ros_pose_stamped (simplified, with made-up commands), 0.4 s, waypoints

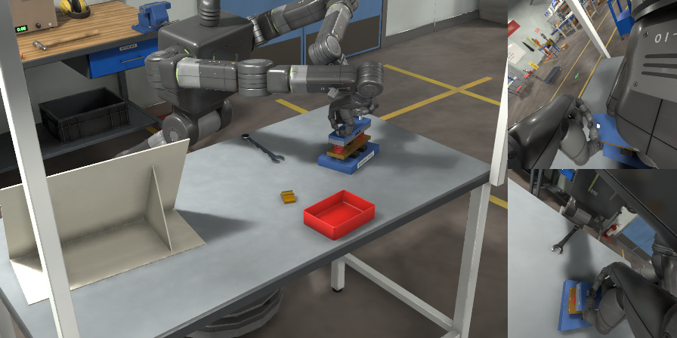R 567 -58 104, 0 1 -100, -90 44 1, 6, tips 19 32 106, 18 61 109, 6 45 63, -10 43 56, -22 41 51. L 560 65 112, 0 0 -100, -82 -58 0, 4, tips 19 -33 106, 18 -60 107, 7 -45 63, -10 -43 56, -22 -42 51. Base. Camera 1407 -1533 909, -54 69 -47, 80 60 -4
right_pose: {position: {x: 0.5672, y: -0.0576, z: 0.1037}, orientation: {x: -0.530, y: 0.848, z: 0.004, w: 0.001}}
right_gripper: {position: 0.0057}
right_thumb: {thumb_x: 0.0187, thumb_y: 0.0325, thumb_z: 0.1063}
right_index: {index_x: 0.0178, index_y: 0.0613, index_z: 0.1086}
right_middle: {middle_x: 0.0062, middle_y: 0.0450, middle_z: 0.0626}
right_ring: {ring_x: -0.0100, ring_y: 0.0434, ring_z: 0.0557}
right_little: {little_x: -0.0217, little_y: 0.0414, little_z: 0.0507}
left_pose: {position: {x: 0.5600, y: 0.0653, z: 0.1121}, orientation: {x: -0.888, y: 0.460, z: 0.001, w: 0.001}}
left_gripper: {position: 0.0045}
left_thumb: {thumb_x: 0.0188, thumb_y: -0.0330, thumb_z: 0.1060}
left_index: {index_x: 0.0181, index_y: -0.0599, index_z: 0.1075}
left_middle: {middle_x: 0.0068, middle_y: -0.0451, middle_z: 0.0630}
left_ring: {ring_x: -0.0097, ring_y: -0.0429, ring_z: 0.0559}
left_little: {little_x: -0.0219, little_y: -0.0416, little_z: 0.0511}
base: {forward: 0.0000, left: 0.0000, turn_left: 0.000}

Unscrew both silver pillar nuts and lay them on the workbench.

right_pose: {position: {x: 0.5679, y: -0.0588, z: 0.1013}, orientation: {x: -0.334, y: 0.943, z: -0.002, w: -0.003}}
right_gripper: {position: 0.0131}
right_thumb: {thumb_x: 0.0186, thumb_y: 0.0264, thumb_z: 0.1067}
right_index: {index_x: 0.0168, index_y: 0.0673, index_z: 0.1087}
right_middle: {middle_x: 0.0062, middle_y: 0.0440, middle_z: 0.0646}
right_ring: {ring_x: -0.0100, ring_y: 0.0424, ring_z: 0.0567}
right_little: {little_x: -0.0210, little_y: 0.0406, little_z: 0.0515}
left_pose: {position: {x: 0.5576, y: 0.0740, z: 0.1283}, orientation: {x: -0.837, y: 0.547, z: -0.001, w: 0.002}}
left_gripper: {position: 0.0000}
left_thumb: {thumb_x: 0.0189, thumb_y: -0.0400, thumb_z: 0.1030}
left_index: {index_x: 0.0200, index_y: -0.0512, index_z: 0.1038}
left_middle: {middle_x: 0.0068, middle_y: -0.0452, middle_z: 0.0630}
left_ring: {ring_x: -0.0098, ring_y: -0.0431, ring_z: 0.0557}
left_little: {little_x: -0.0214, little_y: -0.0412, little_z: 0.0515}
